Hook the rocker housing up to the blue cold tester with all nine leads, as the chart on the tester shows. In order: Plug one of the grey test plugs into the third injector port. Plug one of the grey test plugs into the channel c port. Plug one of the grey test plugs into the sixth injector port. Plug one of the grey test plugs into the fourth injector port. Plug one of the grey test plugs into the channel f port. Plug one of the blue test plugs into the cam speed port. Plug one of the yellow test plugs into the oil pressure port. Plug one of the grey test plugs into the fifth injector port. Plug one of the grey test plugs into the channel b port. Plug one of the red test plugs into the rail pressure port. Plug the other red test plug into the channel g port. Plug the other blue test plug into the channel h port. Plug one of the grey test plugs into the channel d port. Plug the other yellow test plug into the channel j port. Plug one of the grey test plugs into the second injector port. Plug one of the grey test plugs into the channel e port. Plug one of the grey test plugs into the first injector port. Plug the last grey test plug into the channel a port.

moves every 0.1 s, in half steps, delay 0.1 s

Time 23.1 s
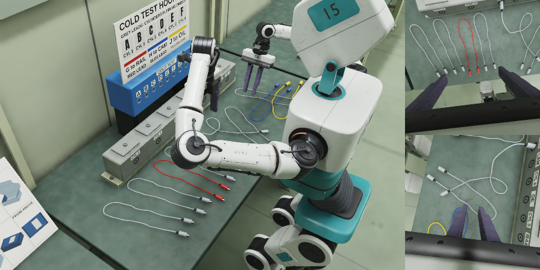C543 R555741577482594470413499549029e639694605 L503701483500600500556500583128e495667416

R554506533500464500500
R556504533501464498500
R556504533501464498500
R556506533500464500500
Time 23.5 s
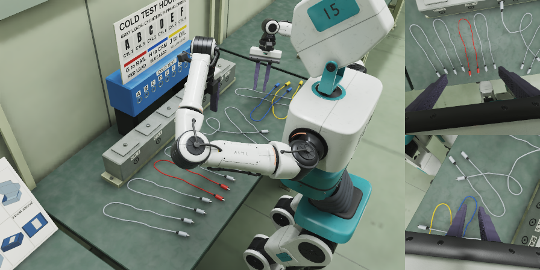C543 R567742585491594466403499524029e646694605 L503701483500600500556500583128e495667416

R556506533500466500500
R553504534500466500500
R550506535501464498500
R547510532501464498500
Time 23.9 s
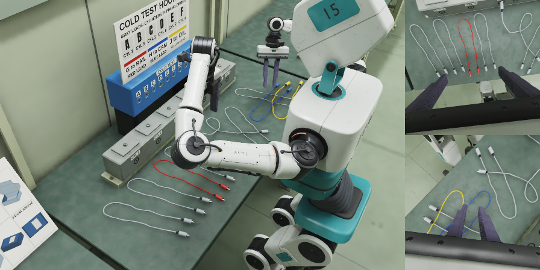C543 R579743592500594465400499497029e652694604 L503701483500600500556500583128e495667416

R546514530500464500500
R543516528500464500500
R537518526499464497500
R534520522497464497500
